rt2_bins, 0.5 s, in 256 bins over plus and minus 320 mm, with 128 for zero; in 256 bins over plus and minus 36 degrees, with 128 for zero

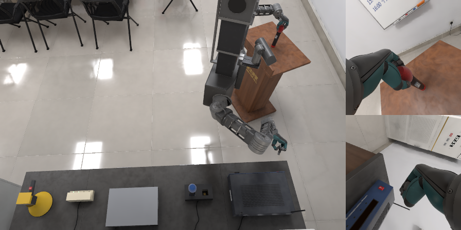R 507 -276 167, 18 -90 -40, 95 26 -16, 0, tips 21 44 80, 17 48 125, 6 44 74, -10 40 66. L 297 778 332, 0 -1 -100, -78 -63 1, 44, tips 16 -19 124, 21 -78 125, 4 -78 125, -12 -71 122. Base. Camera 119 -1042 1716, -23 45 -87, 93 37 -6

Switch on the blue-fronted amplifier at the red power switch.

0 128 128 128 128 128 128 255 128 128 128 128 128 128 128 128 128 128 128 128 128 128 127 128 128 128 179 128 128 128 128 128 128 128 128 128 128 128 128 128 128 128
